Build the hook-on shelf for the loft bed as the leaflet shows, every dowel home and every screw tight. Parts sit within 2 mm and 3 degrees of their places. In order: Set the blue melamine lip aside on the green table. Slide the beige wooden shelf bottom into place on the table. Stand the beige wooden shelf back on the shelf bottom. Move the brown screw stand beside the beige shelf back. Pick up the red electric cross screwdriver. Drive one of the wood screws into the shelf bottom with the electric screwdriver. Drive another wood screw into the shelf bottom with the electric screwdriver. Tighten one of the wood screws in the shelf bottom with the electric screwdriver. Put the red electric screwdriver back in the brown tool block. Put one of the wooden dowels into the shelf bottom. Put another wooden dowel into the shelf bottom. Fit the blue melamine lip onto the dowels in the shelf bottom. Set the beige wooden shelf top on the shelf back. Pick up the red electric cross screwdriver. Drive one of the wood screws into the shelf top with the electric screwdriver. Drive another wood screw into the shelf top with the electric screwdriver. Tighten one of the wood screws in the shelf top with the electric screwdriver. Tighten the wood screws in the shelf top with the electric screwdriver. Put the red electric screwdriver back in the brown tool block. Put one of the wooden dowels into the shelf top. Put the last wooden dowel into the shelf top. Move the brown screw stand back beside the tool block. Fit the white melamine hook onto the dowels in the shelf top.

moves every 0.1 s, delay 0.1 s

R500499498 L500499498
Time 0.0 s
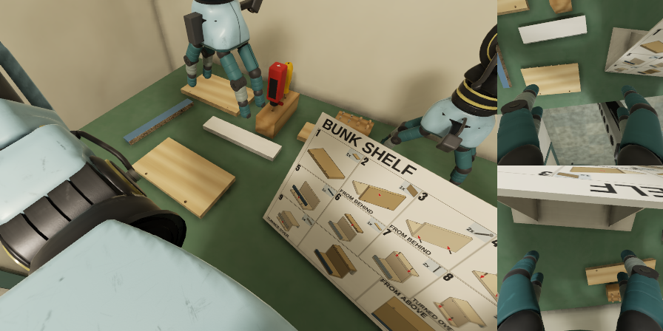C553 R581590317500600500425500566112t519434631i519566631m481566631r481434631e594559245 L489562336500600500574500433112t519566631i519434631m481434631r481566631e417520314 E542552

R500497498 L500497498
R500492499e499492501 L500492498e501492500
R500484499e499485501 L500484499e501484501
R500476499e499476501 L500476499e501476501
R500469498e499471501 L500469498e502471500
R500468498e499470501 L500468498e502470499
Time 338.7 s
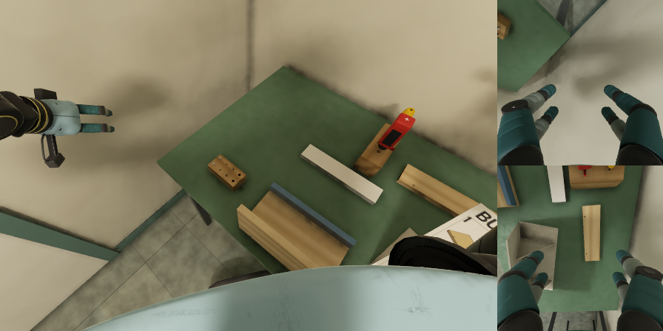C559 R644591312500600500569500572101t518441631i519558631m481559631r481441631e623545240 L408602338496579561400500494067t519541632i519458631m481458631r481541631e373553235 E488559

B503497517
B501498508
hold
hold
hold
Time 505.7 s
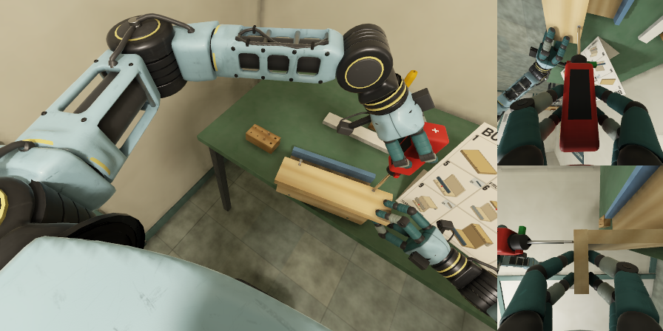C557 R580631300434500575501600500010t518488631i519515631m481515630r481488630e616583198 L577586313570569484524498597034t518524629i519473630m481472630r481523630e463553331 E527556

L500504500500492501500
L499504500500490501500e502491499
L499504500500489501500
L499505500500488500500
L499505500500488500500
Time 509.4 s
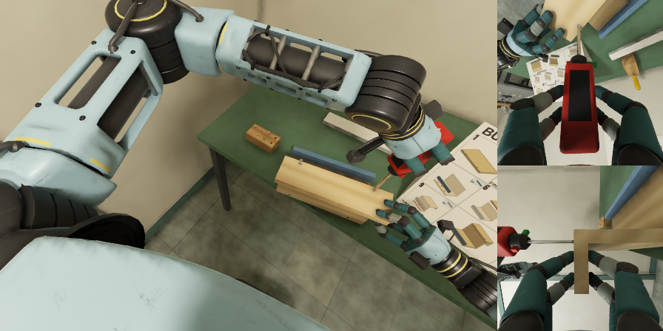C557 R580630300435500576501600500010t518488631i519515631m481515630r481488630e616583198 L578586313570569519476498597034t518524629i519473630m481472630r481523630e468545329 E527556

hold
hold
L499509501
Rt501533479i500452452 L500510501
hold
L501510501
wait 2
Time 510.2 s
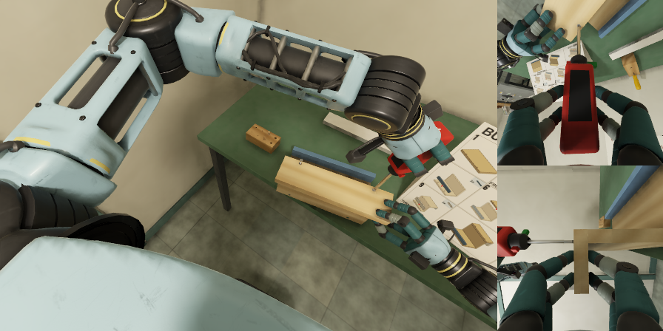C557 R580630300435500576501600500010t519488631i519515631m481515630r481488630e616583198 L578586313570569518476498597034t518524629i519473630m481472630r481523630e468545329 E527556

hold
hold
L500511501
hold
hold
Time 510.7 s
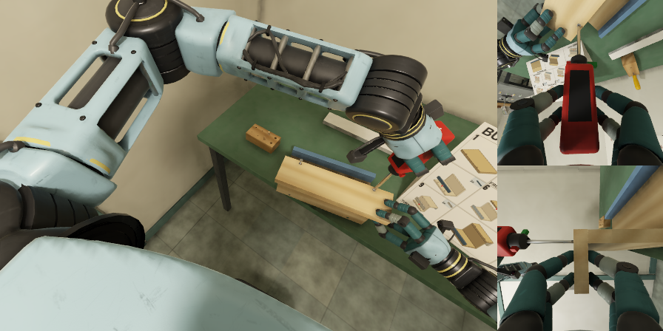C557 R580630300435500576501600500010t519488631i519515631m481515630r481488630e616583198 L578586313570569519476498597034t518524629i519473630m481472630r481523630e468545329 E527556

hold
hold
hold
L500510501
L499508501
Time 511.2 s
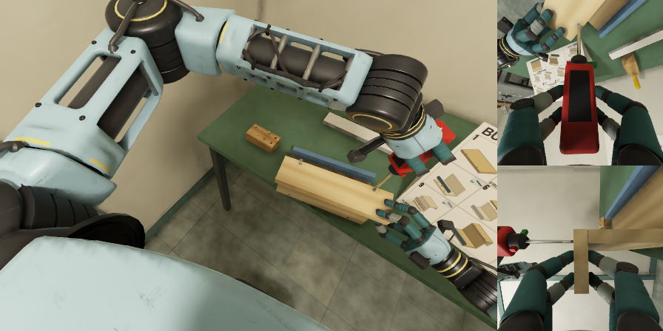C557 R580630300435500576501600500010t519488631i519515631m481515630r481488630e616583198 L578586313570569519476498597034t518524629i519473630m481472630r481523630e468545329 E527556

L498505502
L498503502
L497501501
L497499500
L497497500
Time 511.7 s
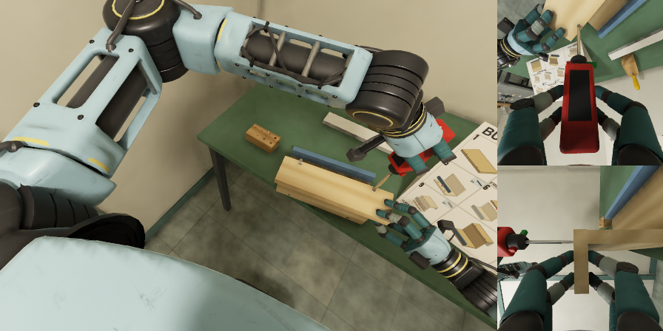C557 R580630300435500576501600500010t519488631i519515631m481515630r481488630e616583198 L578585313570569519475498597034t518524629i519473630m481472630r481523630e467544329 E527556

L498495500
L498492500500499500500
L498490499
hold
hold
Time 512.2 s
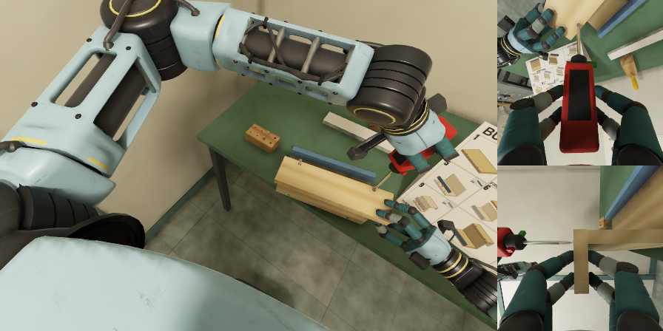C557 R579630300434500576501600500010t519488631i519515631m481515630r481488630e615583197 L577583313569570519474499597034t519524629i519473630m481472630r481523630e466543328 E527556

hold
hold
Rt500518492i500469481m500471484r500527484 L498498500500504500500
Rt500501500i500501500m500499500r500499500 L499497499500509500500
Rt500498500i500502500m500502500r500498500 L499496500500514500500
R499499501500501500500t500496500i500504500m500504500r500496500 L499495500500519499500
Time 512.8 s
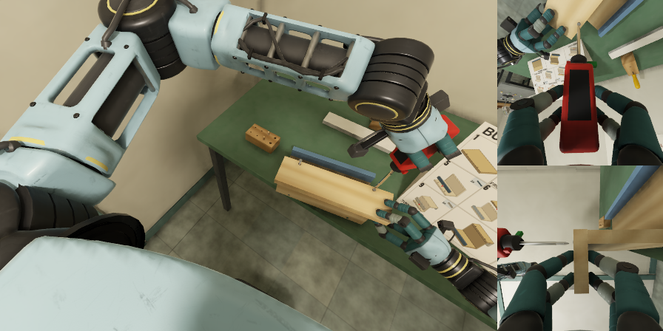C557 R579630300435500576501600500012t518487631i519516631m481516631r481487630e615583197 L577582313570570517478499598034t519524629i519473630m481472630r481523630e466543329 E527556

Rt500489499i500509499m500510499r500490500 L499495500500521499500
R499499499t500477499i500523499m500522499r500478500 L499494500500522499500e493507503
R501499494t500481500i500517500m500523499r500481501 L499496500500522499500
R505500489t500489500i500510500m500512500 L499496500500522499500
R511500484m500502500 L498498500500522499500
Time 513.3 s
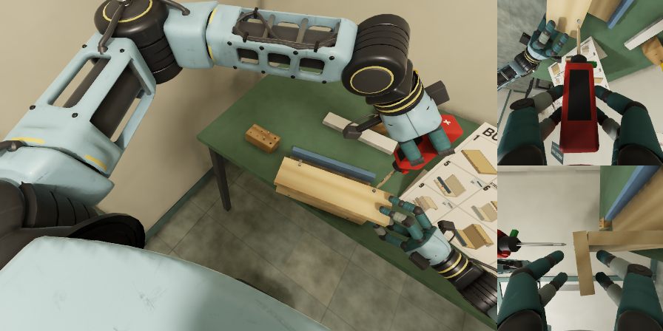C557 R580630299435500576500600500051t518467631i519534631m481535631r481470631e615583196 L577581312572570496507499600034t519524629i519473630m481472630r481523630e462546329 E527556

R516498480t500499500i500501500r500497500 L498498501500522499500
R519495480496498504500 L498499500500519499500
R518492484492497508500t500498500i500502500r500498500 L499499500500516499500
R515489492488495513500r500498500 L499499499500510499500
R511487498485494515500t500498500i500503500m500501500r500497500
